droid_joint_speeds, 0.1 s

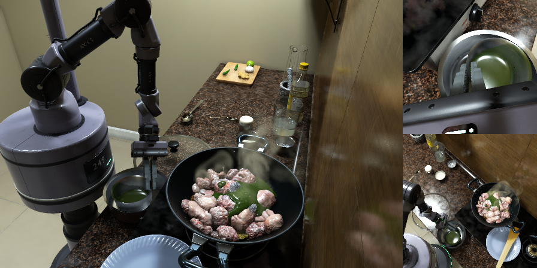R joints -25 49 135 -106 51 154, 369 -39 75, 27 -63 -72, -78 -59 22, 8. Torso joints 203. Camera 754 -688 764, -26 79 -55, 95 32 1

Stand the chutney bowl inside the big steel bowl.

[0.00, 0.17, -0.06, -0.12, 0.01, 0.16, 1.00, 0.000]
